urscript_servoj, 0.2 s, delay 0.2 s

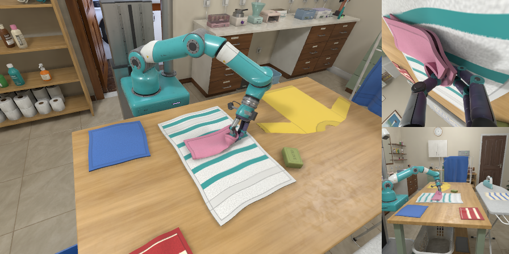R joints -37 59 55 -64 90 -74, 544 193 32, 28 -52 -80, -3 83 -55, 0, tips 0 -5 122, 10 11 121, -10 5 123. Torso joints 511. Camera 937 -197 542, -66 35 -67, 43 90 5
servoj([-0.6378, 1.0230, 0.9588, -1.1173, 1.5773, -1.2986])
rq_move(255)
set_thumb([0.000, -0.005, 0.122])
set_index([0.010, 0.011, 0.121])
set_middle([-0.010, 0.005, 0.123])
set_torso([0.511])

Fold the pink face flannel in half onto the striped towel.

servoj([-0.6573, 1.0959, 0.8254, -1.1709, 1.6459, -1.3359])
set_thumb([0.000, 0.012, 0.112])
set_index([0.010, 0.002, 0.118])
set_middle([-0.010, -0.009, 0.117])
